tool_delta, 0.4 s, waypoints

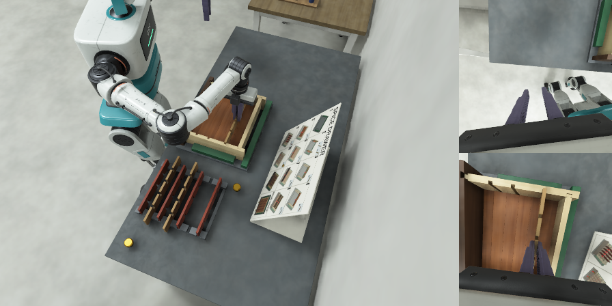R 33 936 718, 0 100 0, 94 0 -35, 7. L -100 825 1217, 0 100 0, -13 0 -99, 34. Base. Camera 1021, 0 86 51, 100 0 0

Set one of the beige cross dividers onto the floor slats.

R500500510500500500494 L500500500 B500500500
